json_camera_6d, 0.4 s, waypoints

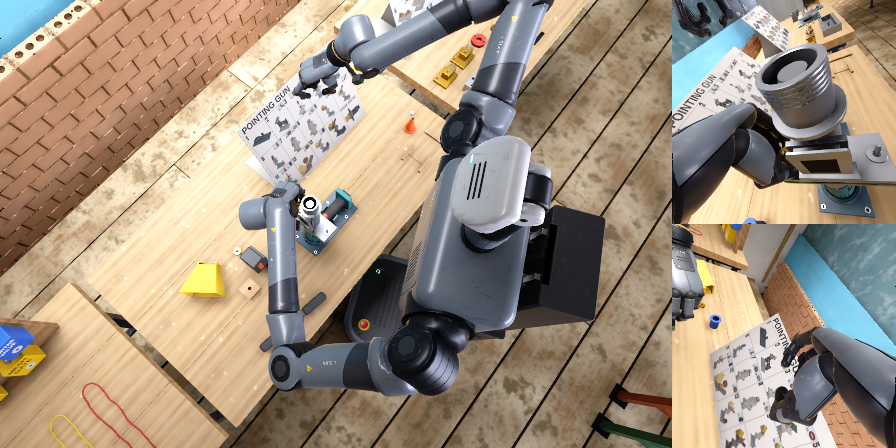R -54 -351 1119, -1 29 96, -100 5 -2, 16, tips 17 24 108, 26 68 109, 6 44 75, -13 40 66. L -112 -51 1183, 16 34 93, -26 92 -29, 17, tips 16 -31 123, 25 -66 124, 6 -64 124, -13 -41 65. Base. Camera 1302, 0 -29 -96
{"right": {"position": [-0.054, -0.351, 1.119], "rotation": [0.056, 0.954, -0.294, -0.998, 0.052, -0.023], "gripper": 0.016, "thumb": [0.017, 0.024, 0.108], "index": [0.026, 0.068, 0.109], "middle": [0.006, 0.044, 0.075], "ring": [-0.013, 0.040, 0.066]}, "left": {"position": [-0.112, -0.051, 1.183], "rotation": [0.952, 0.191, -0.238, -0.257, 0.922, -0.288], "gripper": 0.017, "thumb": [0.016, -0.031, 0.123], "index": [0.025, -0.066, 0.124], "middle": [0.006, -0.064, 0.124], "ring": [-0.013, -0.041, 0.065]}, "base": [0.000, 0.000, 0.000]}

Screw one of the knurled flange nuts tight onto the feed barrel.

{"right": {"position": [-0.054, -0.352, 1.120], "rotation": [0.056, 0.954, -0.294, -0.998, 0.052, -0.022], "gripper": 0.016, "thumb": [0.017, 0.023, 0.108], "index": [0.026, 0.068, 0.109], "middle": [0.006, 0.044, 0.075], "ring": [-0.013, 0.040, 0.066]}, "left": {"position": [-0.112, -0.053, 1.183], "rotation": [0.545, 0.736, -0.402, -0.834, 0.526, -0.168], "gripper": 0.000, "thumb": [0.018, -0.043, 0.120], "index": [0.025, -0.060, 0.123], "middle": [0.006, -0.059, 0.122], "ring": [-0.013, -0.041, 0.061]}, "base": [0.000, 0.000, 0.000]}
